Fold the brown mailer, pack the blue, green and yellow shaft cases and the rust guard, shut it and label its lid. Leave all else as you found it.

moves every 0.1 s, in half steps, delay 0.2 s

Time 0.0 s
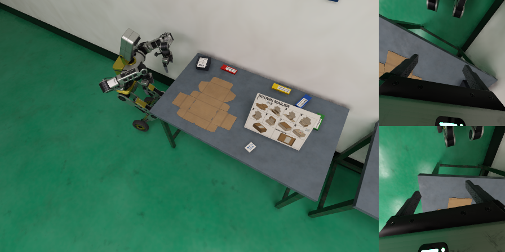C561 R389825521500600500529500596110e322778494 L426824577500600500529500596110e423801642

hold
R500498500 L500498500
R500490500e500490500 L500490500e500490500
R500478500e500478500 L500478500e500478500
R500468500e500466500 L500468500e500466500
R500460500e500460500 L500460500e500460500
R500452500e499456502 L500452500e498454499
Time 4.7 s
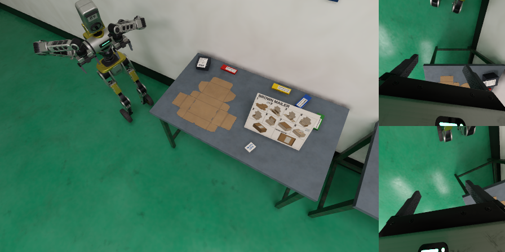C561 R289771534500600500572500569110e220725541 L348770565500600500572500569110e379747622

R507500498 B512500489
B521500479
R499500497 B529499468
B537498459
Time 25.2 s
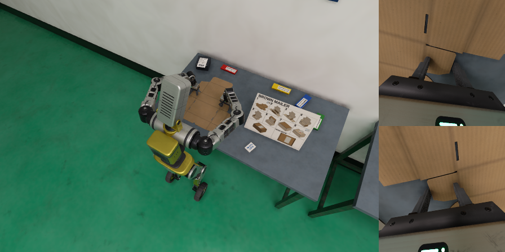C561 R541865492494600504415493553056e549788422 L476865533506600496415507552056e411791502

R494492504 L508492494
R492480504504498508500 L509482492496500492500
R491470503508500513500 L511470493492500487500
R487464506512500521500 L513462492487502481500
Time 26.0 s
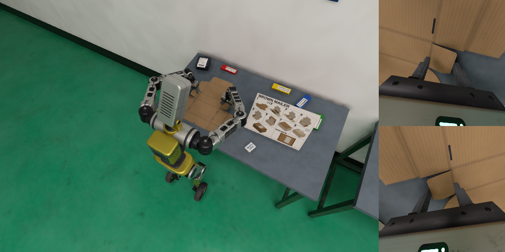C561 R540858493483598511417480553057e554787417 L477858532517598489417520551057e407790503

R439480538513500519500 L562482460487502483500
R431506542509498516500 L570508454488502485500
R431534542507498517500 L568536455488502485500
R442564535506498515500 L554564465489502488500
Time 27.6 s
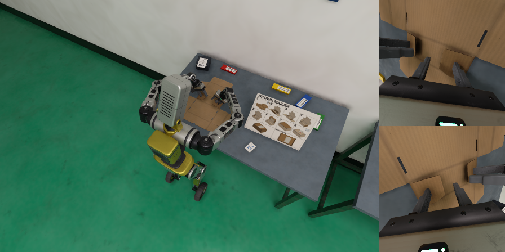C561 R520857505458587526427450546056e549795420 L497857520542587474426550546056e411797501

R524450479490500486500 L469448511508500513500
R517456444490498486500e532450468 L442456491509500516500e451458509
R510468408491500484500 L414468467509500516500e420462505
R497482389491500484500 L402482446509500516500e410474497
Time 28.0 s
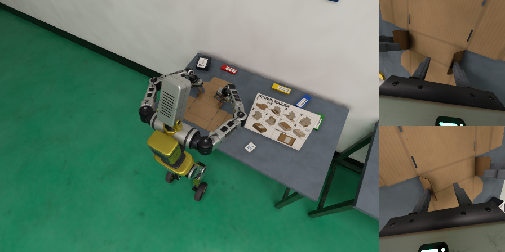C561 R526847501465591522423458548055e553787418 L491847523536591478423542548056e407790503

R484494385490500486500 L406494435509500516500e415480490
R478504385488500485500 L407504431508500515500e418484485
R476510384488500485500 L410510428507502517500e428490482
R470522389489500484500 L415522425509502518500e439496481
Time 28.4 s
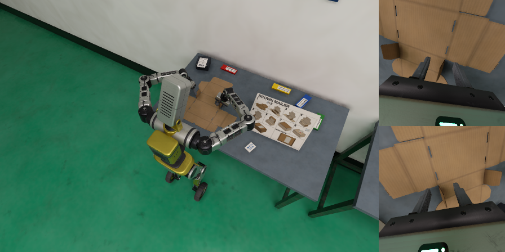C561 R525842480475596516419470551055e563777404 L472842513525596485418529550056e389784503

R466536396489500484500 L424536424509500516500e449498483
R462546401488498485500 L427546423508500515500e460512482
R464542412490498486500 L434544427508500515500e469512485
R477528444 L459530452505500510500
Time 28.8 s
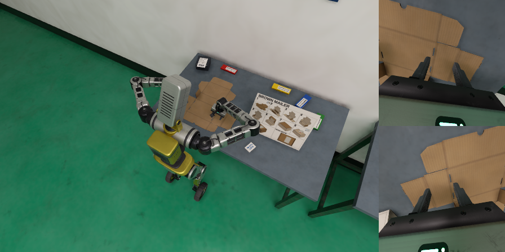C561 R519847456487599509416485553055e567775394 L454847497513599492416515552056e375782499

hold
R501502498 L500502500
hold
hold
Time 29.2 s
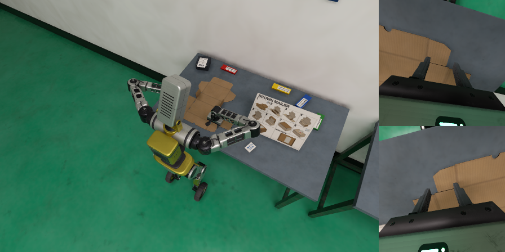C561 R514853443494600504415492553055e567776393 L445853487507600496415507552056e371784497

hold
R499500502
hold
hold
hold
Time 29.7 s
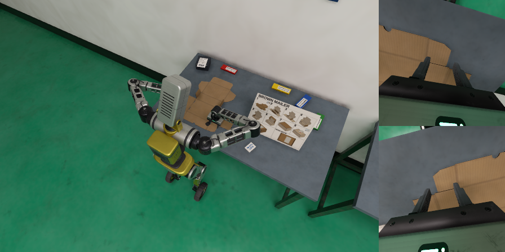C561 R514853444493600504415492553055e567776393 L445853487506600496415507552056e371784497

R496538499498502499500 L501536498
R494572500 L501568496500502500500
R494566500 L503564497
R493536502 L505536497
R492516506 L507516492
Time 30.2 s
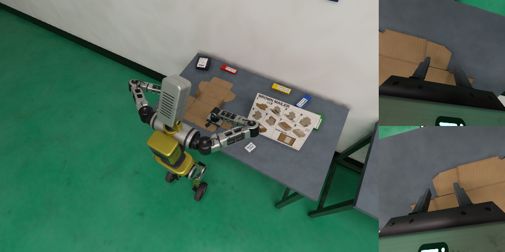C561 R513860443494600503416493553055e566781396 L445860487506600496415507553056e372787497

R489508507 L510508491
R489504507 L510504495
R489506507 L510504495
hold
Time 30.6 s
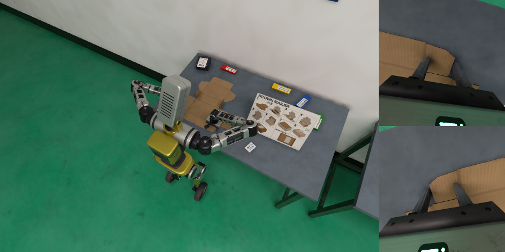C561 R512865444494600503416494554056e565784398 L446865486506600497416507553057e375790498

R492504504
R492500504 L508498496
R492494504 L508494496
R492488504 L508488496
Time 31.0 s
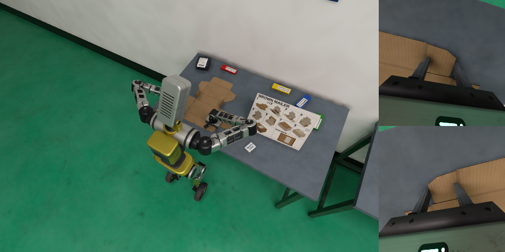C561 R511865444496600502416495554057e565784400 L447865486505600497415506553057e376790498

R494484504 L505484497
R500490500 L498492499
R505502497 L492502504
R508512496 L494510504
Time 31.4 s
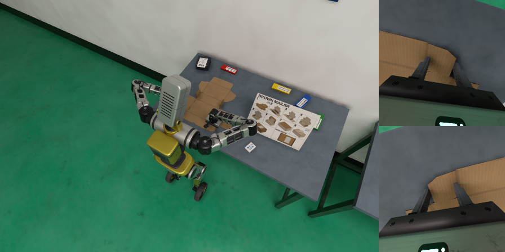C561 R511864444495600503416494554057e565783399 L447864486505600497415506553057e375789498

R505514497 L497514501
R495510503 L505510497
R489504507 L510504495
R489504507 L511504493
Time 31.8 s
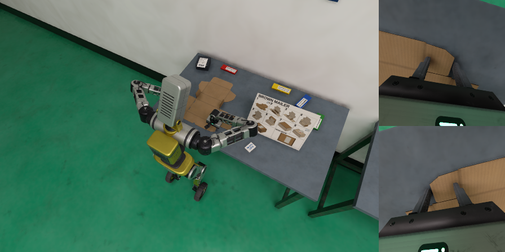C561 R512865444494600503416493553055e566784397 L446865486506600496416507553056e374790497

R492502506 L511502493
R492498504 L508498494
R492492504503500503500 L508492494
R492482506506500508500 L508480494494500492500
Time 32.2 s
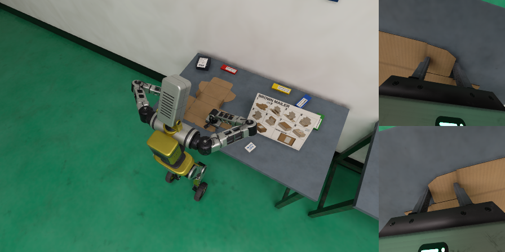C561 R511865444495600503416494554057e565784399 L447865486505600497415506553057e376790498

R491470508508500513500 L508470494492500487500
R487462508514498520500 L513464492488500479500
R484458511518498527500 L516460489484502473500
R476454515521500532500 L525454483479502468500
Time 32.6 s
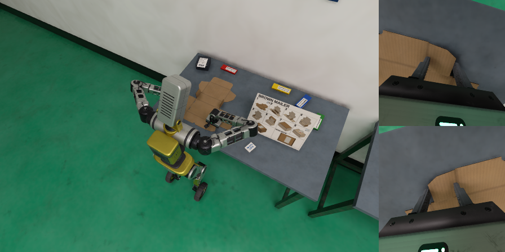C561 R511862445491600505416490554057e566783396 L447862486508600495415510552057e373789497

R465456522522500535500 L535454478478500465500
R452466530518500529500 L548464470482500471500
R439482538512498521500e492506529 L561482462488502479500e521502513
R435504543509498516500e485514550 L566502461490502486500
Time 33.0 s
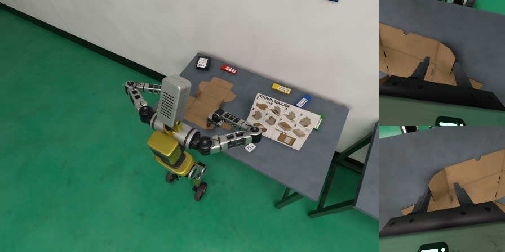C561 R508852446473595517420468551058e569782385 L450852484527595483419532550058e364786493

R443508538508500513500e485518544 L559508463492500487500
R451522528509502511500 L549522468492498487500
R461536523508500509500 L537536477493500489500
R476540515504500506500 L523542487
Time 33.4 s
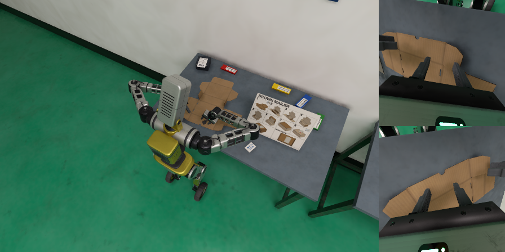C561 R496851455462589523424455548055e567784393 L463851476537590476424545548056e372788497

R489536509 L511538491499500497500
R495524503 L503526497
R500514500 L500514500
L500506500
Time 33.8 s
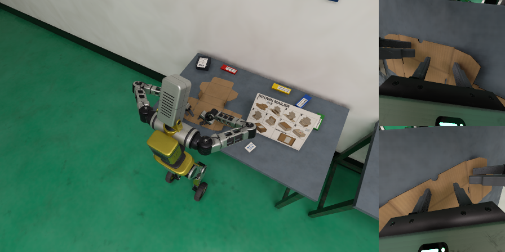C561 R490859458458587526427450547055e564791398 L468859472542587473427550546056e377793498

R503502499 L500502500
R505484497 L497484503
R510466495 L492466506
R518456489499500497500 L482456511503500503500
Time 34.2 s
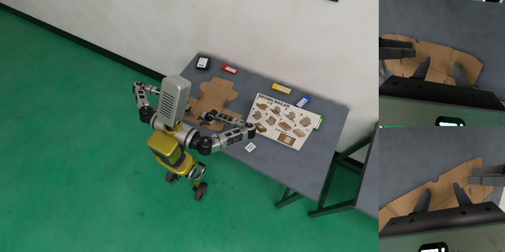C561 R489860458458587527427450546055e564791398 L468860472542587473427550546055e377794498

R525456483496500494500 L473456516504500508500
R527452484493500489500 L473452518507500511500
R530448485490500486500 L471448522508500513500
R558456486489500484500 L461456546509500516500
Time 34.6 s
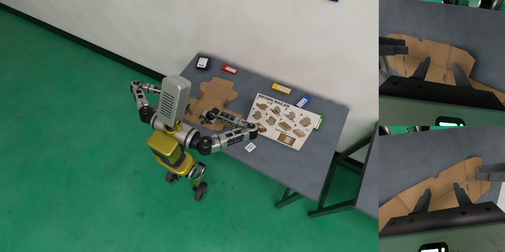C561 R493852456460588526426452547055e566786394 L465852474540588475425547547056e373790497

R587468485491498484500 L450470572509500516500
R603484484491500484500 L442484584509500516500
R605496483489500484500e509478454 L439494587509500516500
R606500481489500484500e508480458 L437500588509500516500e479486489
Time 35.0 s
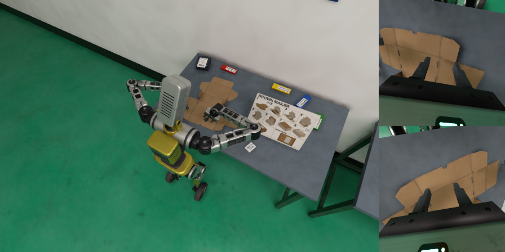C561 R505843453470593519421464550055e569778389 L456843484530593481421536550056e368784495

R607500483491500484500e505488461 L438502589509500516500e484480490
R604512491491500484500 L449510590511500516500
R598528503489500484500 L461528590511500516500
R587546525489500484500 L483548587511500516500
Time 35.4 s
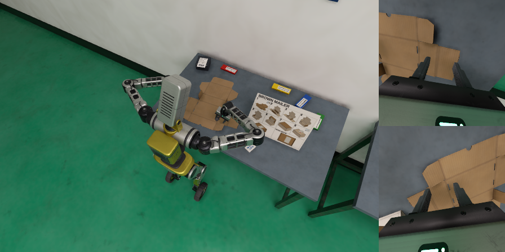C561 R528842449481597512418477552055e570775379 L443842503520597488418523552056e363781493

R569558538491500484500 L504558577509500516500
R537542527495500490500 L510542546507500511500
R511516510
L500500500
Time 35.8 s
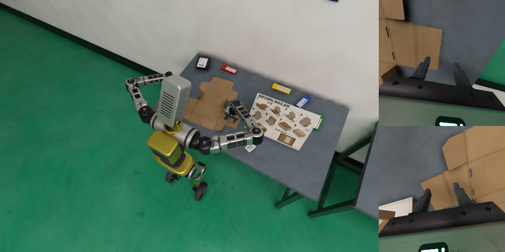C561 R547851453492600504416491553055e570777383 L439851521508600495416509553056e369783496

hold
hold
hold
hold
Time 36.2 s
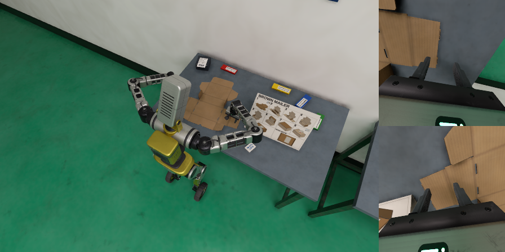C561 R548853454494600504416493553055e569778385 L439853523506600496416507553056e371783497

hold
hold
R464498488506494508500 L502500482499500497500
R427498473509488518500 L504498463497502497500
R415506465512486521500 L505494455497502497500
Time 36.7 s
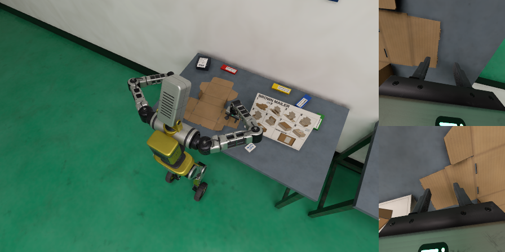C561 R548853454494600504416493553055e569778385 L439853523506600496415507553056e371783497

R423518466510486520500e506510470 L506494456497500497500
R442544466506490515500 L508496458497500495500
R462562470 L506496458497502495500e489492494
R471546486501500503500 L506496458497502497500e491494495
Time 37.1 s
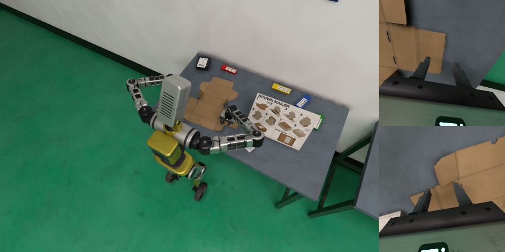C561 R532854447480597510413477544055e570780378 L440852515508599494416510553056e369784496

R471518505 L506498458497502497500e493500496
R466502512500504500500 L504502457497500497500e491502495
R462500513500508500500 L506504458497500495500
R458500511500512500500 L506514462497502495500
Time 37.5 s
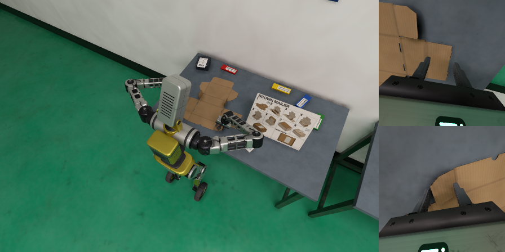C561 R525863444477597511413474542055e570783380 L442851505511599492417514554056e366783494

R456500511500514500500 L505524466497502497500
R458500511502512501500 L505532472497500497500
R463500511502510501500 L507536479497500495500
R472500508500508500500 L506538483497502495500
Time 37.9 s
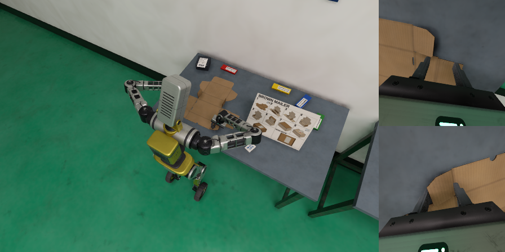C561 R516863447478597513417475549055e569784386 L443854497514599491418517554056e365784494

R484500505 L503538486497502497500
R493500502500502500500 L501524492
R497500501
hold
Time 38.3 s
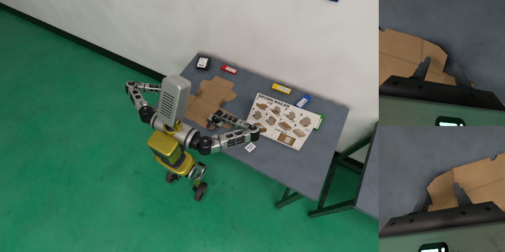C561 R510863448479597514420475554055e568786391 L444862493517598488419521555056e366787494

hold
hold
R497498501498500499500 L515500492
R493498502497500497500 L529500484
R495496503494500492500 L527496484501500503500
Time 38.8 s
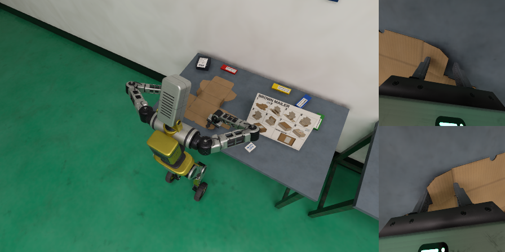C561 R510863449479597514420474554055e568786391 L444863493517598488419521555056e366788494

R497494501493500489500 L516490489503500503500
R492484506502500501500 L518482489498502493500
R484474511511500516500 L522474486489502482500
R478464514515500524500 L525466483483500475500
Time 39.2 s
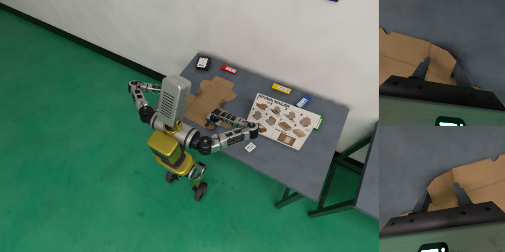C561 R509863449483598511419480555056e566785395 L448862491515598489418519555057e370788496

R473458516517500525500 L527460482481500475500
R465460522513500519500 L533460477486500480500
R459468528508500513500 L541466472492500487500
R453484533507500511500 L549484468493500489500e525498515
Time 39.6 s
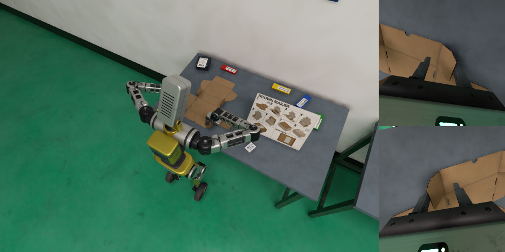C561 R505855452471594520423465553056e568784390 L453855487529593480423536553056e367788494

R449502533507500511500 L551502467493500489500
R453520533507500511500 L546522469493500489500
R462536525508500509500 L536538474492500491500
R476542515504500506500 L522542484496500494500
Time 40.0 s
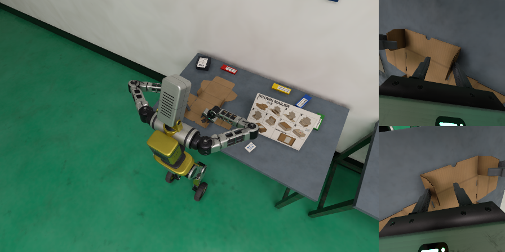C561 R495851458463589525426455551056e566786395 L463851481538589475426545550056e372788497

R489538509 L511538491
R496528505 L505526497
R499516502 L500516500
R500514500500500500500 L500512500
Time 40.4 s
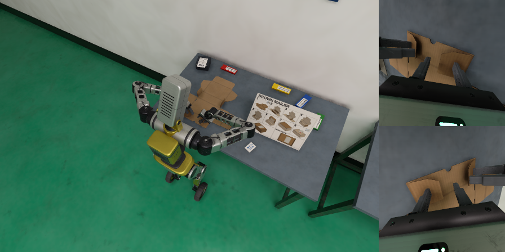C561 R489859462459587528429450549055e563792400 L469859476541587472428550549055e376793498

R501510498 L500508500
R503494497 L496490501
R508474494 L492470504
R519458487499500497500 L482456511501500503500
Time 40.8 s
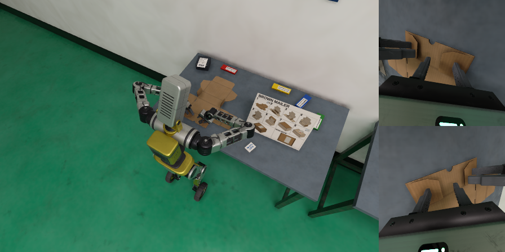C561 R489860462459587528428450549055e563793400 L469860476541587472428550549055e377793498

R527454482496500492500e511460485 L475454517504500506500
R527452484493500489500e510454491 L473452516507500511500
R530450485489500488500 L473448523508500513500
R556456485488500485500 L465456547510500514500
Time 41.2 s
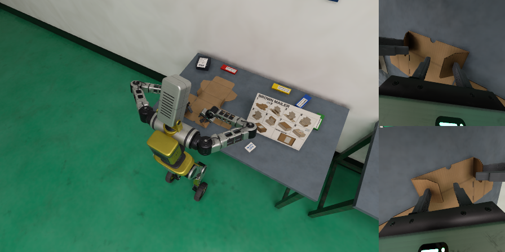C561 R493852460461588527427453550055e565787397 L465852479539588473427547549056e373789497

R586468483489500484500 L452470573509500516500
R601482481491500484500 L443482586511500516500
R605494476490498486500 L440494592511500516500
R605498476488500485500 L440500592509500516500e484486492
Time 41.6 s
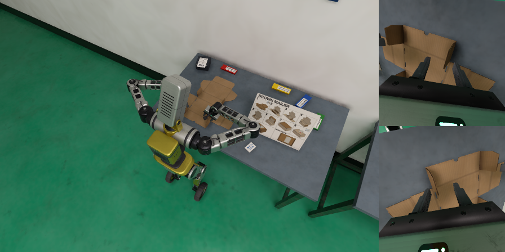C561 R505843456471594520423465553055e568779392 L457843488530593480423536552056e369784496

R606500479489500484500 L442502592509500516500e489488494
R605510489489500484500 L448514592511500516500e501492503
R601526500491500484500e499500496 L461530590511500516500e516502508
R588550519489500484500e496506524 L487548589511500516500e540516520
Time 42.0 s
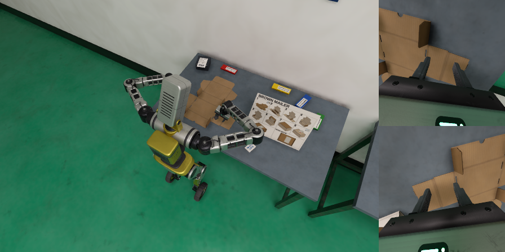C561 R528842451481597513419477555055e570776381 L444842508519597487419523554056e365781494

R569558534491500484500 L507558578510500514500e558514528
R538544525493500489500 L512544546508500509500e540514518
R511516510 L507514517e513506504
Le502498501
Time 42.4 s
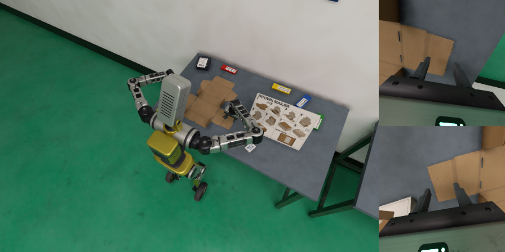C561 R546851455492600505418491556055e569778385 L440851527508600494418510556056e373783498

hold
hold
R501498503
hold
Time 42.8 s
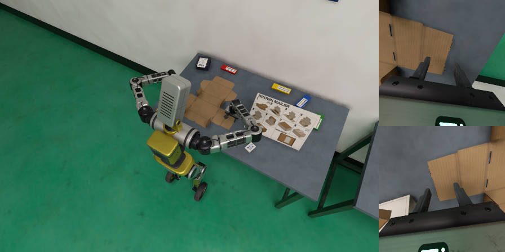C561 R548853456494600504417493556055e569779387 L441853529506600496417508556056e375784499

hold
R504538501 L508538501
R505570504 L515568499
R501566504499500502500 L514564496
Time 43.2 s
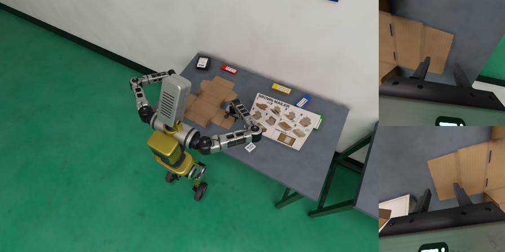C561 R548853456494600504418493556055e569779387 L441853529506600496417508556056e375783499

R496538505 L508536496
R490516505 L506514494
R489506507 L511506493
R489504509 L511502493
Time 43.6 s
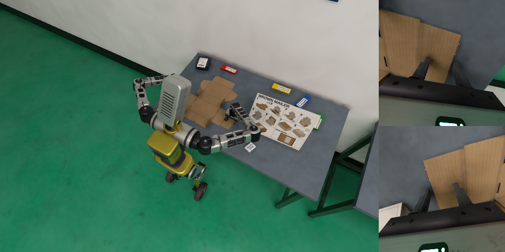C561 R548865457494600504417493556055e568784389 L444865528506600496417508556056e379788500

R489506507 L508504494
L506504496
R492504506 L506502496
R492500506 L506498496
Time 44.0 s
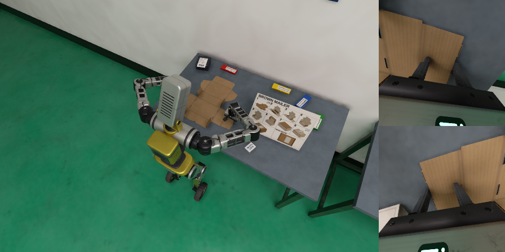C561 R547865457495600503418494557057e568785391 L445865527506600496417507556056e380788500

R492494506 L506492496
R492488506 L505486497
R494484504 L505482497
R500490500 L500492500
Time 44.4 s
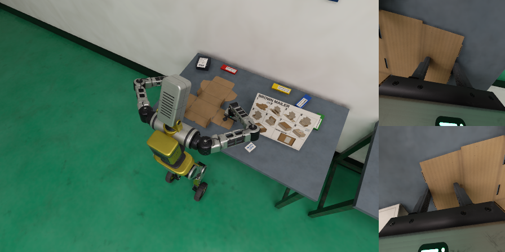C561 R547865458495600503418494556057e568785391 L445865527505600497417506556057e379788500

R505502497 L494504504
R505510497 L492512504
R503514499 L497514501
R495510503e498500506 L505510497
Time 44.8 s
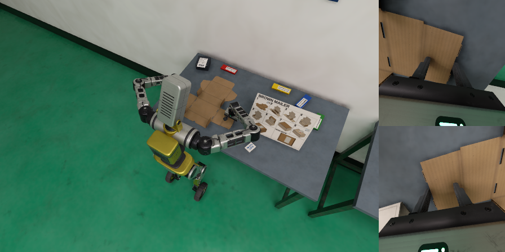C561 R547864457494600504417493556055e568784390 L444863528506600496417507556056e379788500

R490504505e497498508 L510502495
R489504507e498500506 L510500495
Re499502504 L506500496
R492496506 L506492496
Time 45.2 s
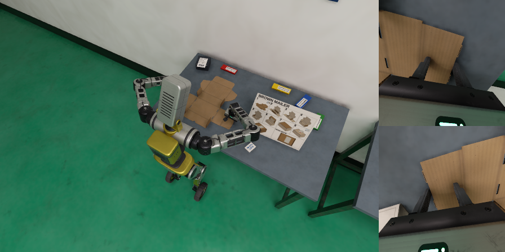C561 R547865458494600504418493556056e568784391 L445865527506600496417507556056e379788500

R492486506 L506482496
R492474506506500506500 L508472496496500494500
R492464506509500511500 L510466495493502489500
R489454507513498519500 L513456494489502484500
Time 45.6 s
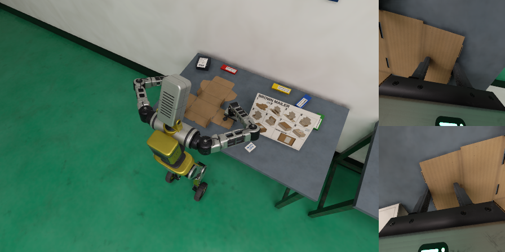C561 R547865458495600503418494556057e568784391 L445864527505600496417507556057e379788500

R486446510516498522500 L515446492484500478500
R480438514519500525500 L519438487482500473500
R473432518518500527500 L525434483482500471500
R465432522514500522500 L533436477486500478500
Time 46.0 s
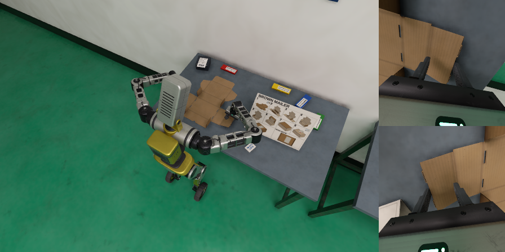C561 R546855459484598511419481555056e569782385 L446855527515598489419519555057e376786499

R457436528509500516500e500482506 L543438472490500486500
R448446535507500511500e496480524 L553446463493502489500e509494505
R440456539506498508500 L559456457494502492500e518488508
R435470542 L561470455496500494500e530490512
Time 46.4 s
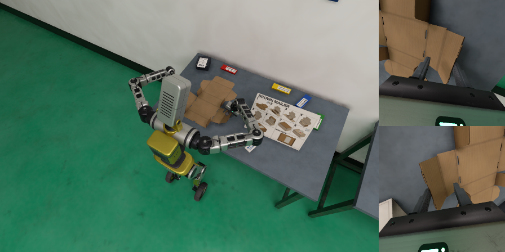C561 R539841463470593520423464553056e570779382 L452841522530593480423536552056e373784498

R434482545503500503500 L565478458e539488515
R437494544 L563492458
R448494535500500500500 L554494465500500500500
R490490505499500497500 L508492494501500503500
